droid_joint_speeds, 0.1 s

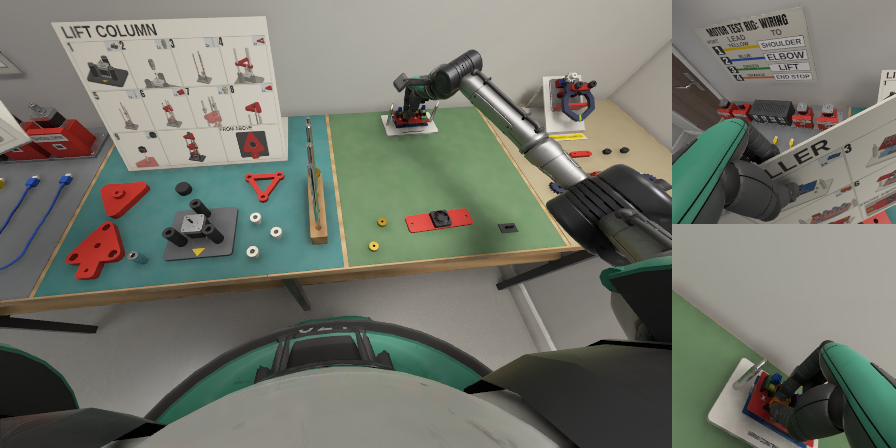R joints 56 39 -46 75 37 -54 26, 681 -275 907, 16 -2 -99, 99 2 16, 0, tips 15 39 124, 16 53 126, 6 45 63, -10 43 56, -22 42 51. L joints 124 80 -54 65 66 -115 18, 343 626 1323, 7 -27 -96, -79 -60 11, 0, tips 15 -35 124, 20 -48 125, 4 -48 124, -13 -48 123, -28 -49 109. Torso joints 278. Base. Head -6 56. Camera 107 -6 1314, 49 -6 -87, -10 -99 1

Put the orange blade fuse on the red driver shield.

[0.02, 0.02, 0.01, 0.05, 0.01, -0.06, 0.01, 1.00, 0.000, 0.000, 0.000, 0.000, 0.000, 0.000, 0.000, 0.000, 0.000, 0.000, 0.000, 0.000, 0.000, 0.000, 0.000, 0.00, 0.01, 0.00, 0.01, 0.00, 0.00, 0.00, 1.00, 0.000, 0.000, 0.000, 0.000, 0.000, 0.000, 0.000, 0.000, 0.000, 0.000, 0.000, 0.000, 0.000, 0.000, 0.000, 0.000, 0.000, 0.000, 0.00, 0.00, 0.00]
